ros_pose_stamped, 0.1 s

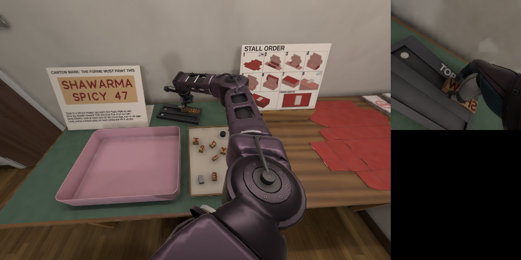R 540 -475 38, -11 20 -97, 46 -86 -23, 14, tips 12 20 104, 12 55 106, 6 38 52, -9 36 47, -18 35 43. Base. Head -49 49. Camera 102 -62 523, 43 -50 -75, -76 -65 0
pose: {position: {x: 0.5403, y: -0.4754, z: 0.0384}, orientation: {x: -0.963, y: -0.243, z: 0.029, w: 0.110}}
gripper: {position: 0.0136}
thumb: {thumb_x: 0.0118, thumb_y: 0.0204, thumb_z: 0.1043}
index: {index_x: 0.0124, index_y: 0.0552, index_z: 0.1056}
middle: {middle_x: 0.0056, middle_y: 0.0379, middle_z: 0.0523}
ring: {ring_x: -0.0088, ring_y: 0.0357, ring_z: 0.0472}
little: {little_x: -0.0183, little_y: 0.0349, little_z: 0.0430}
base: {forward: 0.0000, left: 0.0000, turn_left: 0.000}
head: {pan: -0.860, tilt: 0.849}

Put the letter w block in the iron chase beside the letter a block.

pose: {position: {x: 0.5401, y: -0.4755, z: 0.0374}, orientation: {x: -0.967, y: -0.243, z: 0.021, w: 0.075}}
gripper: {position: 0.0003}
thumb: {thumb_x: 0.0128, thumb_y: 0.0393, thumb_z: 0.0984}
index: {index_x: 0.0153, index_y: 0.0370, index_z: 0.0985}
ring: {ring_x: -0.0089, ring_y: 0.0359, ring_z: 0.0469}
little: {little_x: -0.0180, little_y: 0.0350, little_z: 0.0431}
base: {forward: 0.0001, left: 0.0002, turn_left: 0.000}
head: {pan: -0.858, tilt: 0.849}
